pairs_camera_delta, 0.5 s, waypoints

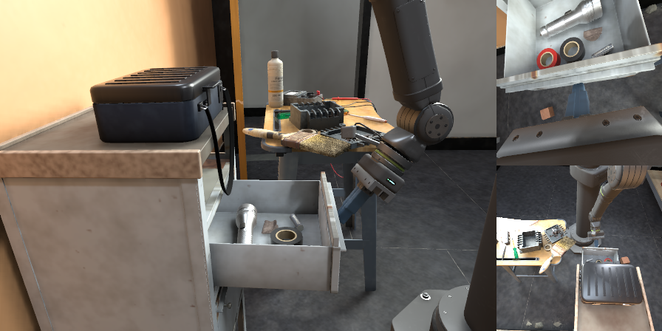R 179 95 669, -58 78 22, 2 -26 96, 0. Camera 815, -5 -93 -37

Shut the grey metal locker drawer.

position x=-14 y=-2 z=+6
